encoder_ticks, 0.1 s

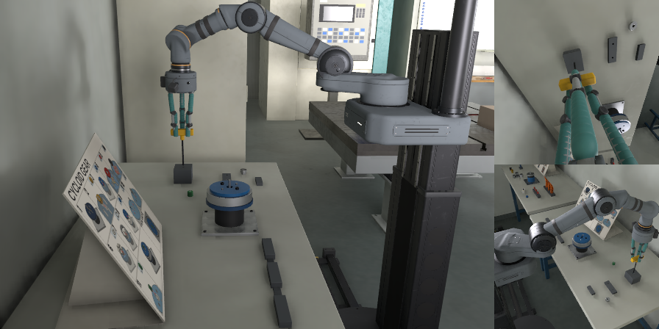R joints 32 -21 56 60 -21 75 27, 669 -179 175, 1 0 -100, -86 -51 0, 30. Torso joints 833. Base. Camera 558 1329 532, -7 -95 -30, -100 7 2
2413,1812,2685,2730,1808,2900,2358,30,833,0,0,2048

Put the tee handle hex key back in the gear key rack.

2415,1810,2691,2734,1812,2888,2362,20,833,0,0,2048
